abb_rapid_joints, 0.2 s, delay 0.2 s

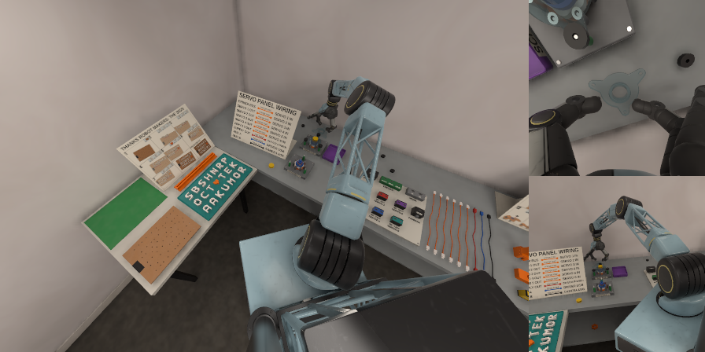R joints 38 69 22 52 -23 62 -37, 845 -439 53, 0 0 -100, 95 31 0, 47, tips 0 -36 158, 30 124 157, 0 34 160, -30 124 157. Torso joints 503. Base. Camera 10 185 872, 54 -13 -83, -24 -97 0
MoveAbsJ [38.3,69.2,21.6,52.3,-22.8,62.0,-36.9], vmax, fine, tool0;
g_MoveTo 46.7;
Set_thumb [0.0,-35.9,157.6];
Set_index [30.3,124.5,157.2];
Set_middle [0.0,34.1,160.2];
Set_ring [-30.3,124.2,156.8];
Set_torso [502.8];
Set_base [0.0,0.0,0.0];

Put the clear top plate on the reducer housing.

MoveAbsJ [37.9,70.4,21.7,50.7,-23.3,61.9,-38.7], vmax, fine, tool0;
g_MoveTo 47.4;
Set_thumb [0.0,-36.4,157.9];
Set_index [30.3,124.2,157.5];
Set_middle [0.0,33.9,160.0];
Set_ring [-30.3,123.9,157.2];
Set_base [0.1,0.0,0.0];
